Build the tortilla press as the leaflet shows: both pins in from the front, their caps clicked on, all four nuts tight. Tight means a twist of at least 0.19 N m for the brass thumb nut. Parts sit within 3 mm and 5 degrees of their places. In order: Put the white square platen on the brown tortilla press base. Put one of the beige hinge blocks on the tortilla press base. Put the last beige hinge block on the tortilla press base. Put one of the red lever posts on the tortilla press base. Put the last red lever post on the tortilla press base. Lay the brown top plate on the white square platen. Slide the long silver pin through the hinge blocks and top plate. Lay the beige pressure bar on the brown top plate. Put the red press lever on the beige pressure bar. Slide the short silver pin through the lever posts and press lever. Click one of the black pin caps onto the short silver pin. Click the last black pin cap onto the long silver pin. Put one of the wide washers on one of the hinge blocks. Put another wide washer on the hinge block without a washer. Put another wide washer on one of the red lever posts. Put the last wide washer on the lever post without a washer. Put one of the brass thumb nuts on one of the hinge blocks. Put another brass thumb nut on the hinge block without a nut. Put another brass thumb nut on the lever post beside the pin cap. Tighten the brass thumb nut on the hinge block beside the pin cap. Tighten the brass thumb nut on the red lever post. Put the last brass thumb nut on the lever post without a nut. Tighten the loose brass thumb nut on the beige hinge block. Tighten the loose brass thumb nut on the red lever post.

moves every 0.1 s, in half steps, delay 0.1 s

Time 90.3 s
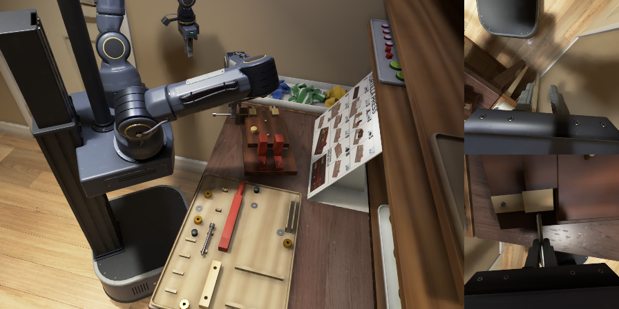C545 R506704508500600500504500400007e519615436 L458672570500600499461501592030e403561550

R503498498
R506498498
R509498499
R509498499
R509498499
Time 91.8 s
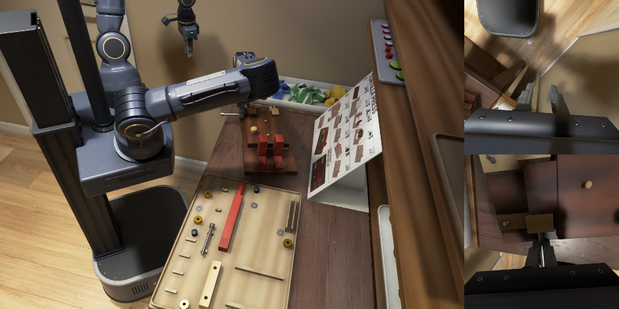C545 R514703508500600500504500400007e519616435 L458672570500600499461501592030e403561550

R511498498
R512498500
R512498500
R509498499
R509498499
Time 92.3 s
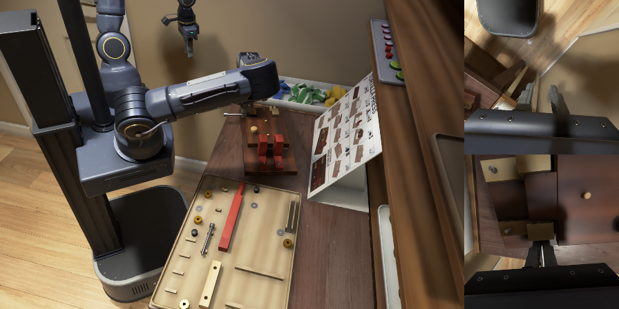C545 R517703508499600500504500400007e520617435 L458672570500600499461501592030e403561550

R507498500
hold
R499498498
hold
hold
R499498498500500500519
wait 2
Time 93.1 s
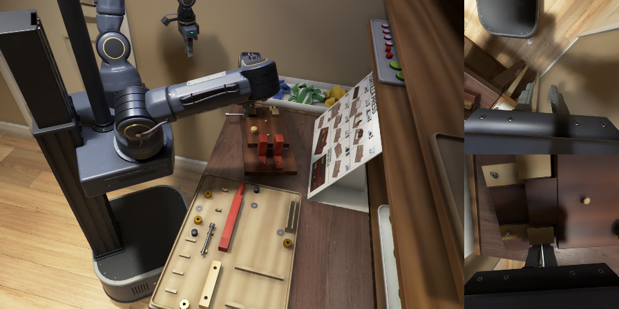C545 R518703508500600500504500400007e520617435 L458672570500600499461501592030e403561550

hold
hold
hold
R493498497
R483500497
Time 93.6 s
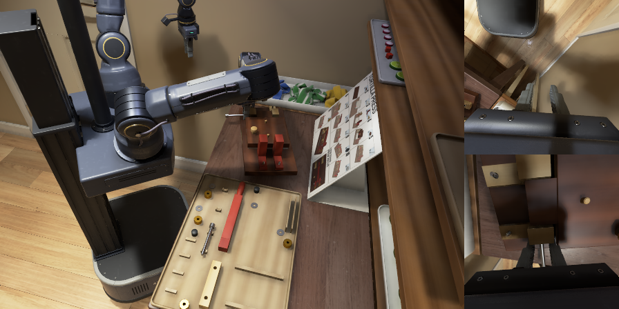C545 R518703508500600500504500400026e520617435 L458672570500600499461501592030e403561550

R462500496e499500503
R436502497e498496508
R418502496e495492515
R411502496e493486522
R426502496e494492520
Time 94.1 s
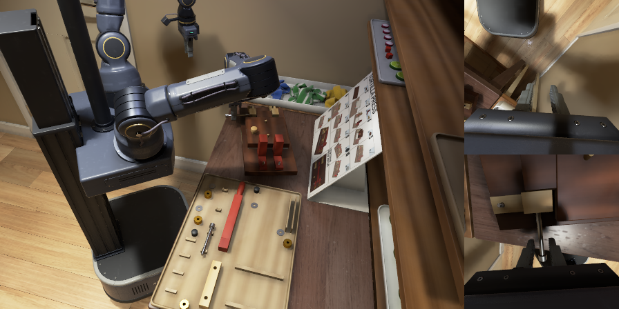C545 R504704507500600500504500400026e519615436 L458672570500600499461501592030e403561550

R450500497e497496514
R473500496500500500500e498500508
R488500496
hold
hold
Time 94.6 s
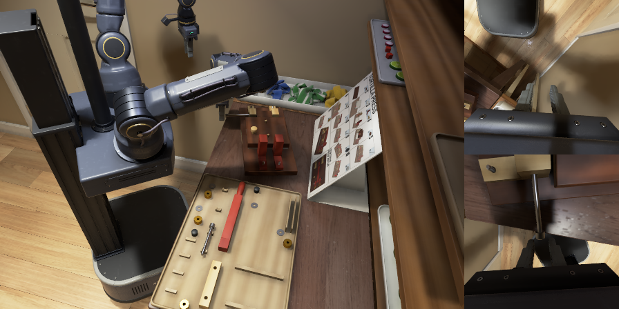C545 R495704507500600500504500400026e518614439 L458672570500600499461501592030e403561551

R500498500500500500474
hold
hold
hold
hold
hold
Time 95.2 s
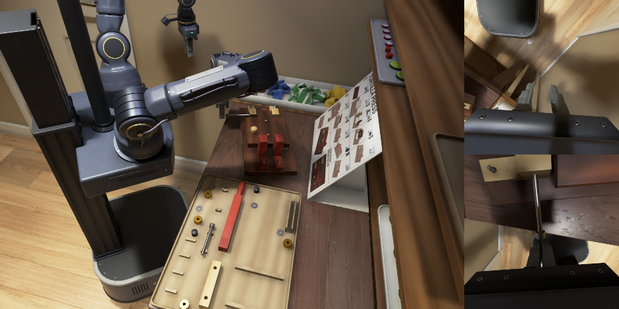C545 R495704507500600500504500400000e518614440 L458672570500600499461501592030e403561550

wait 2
R501498497
R503498498
R507498500
R510498501
R511498498
